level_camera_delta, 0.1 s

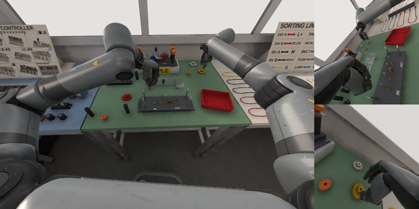R 320 390 663, 0 100 -1, 16 1 99, 33, tips 16 23 124, 26 72 125, 6 72 124, -13 40 67. L -27 311 374, -1 100 -1, -59 -1 -80, 6, tips 17 -35 124, 25 -59 125, 6 -56 125, -14 -43 56. Base. Camera 1251, 0 78 62, 100 0 0

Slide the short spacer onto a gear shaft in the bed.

R500500500500500500501t500500500i500500500r500500500 L539503487501501500494t501491498i500504499m500505498r500500500 B500500500
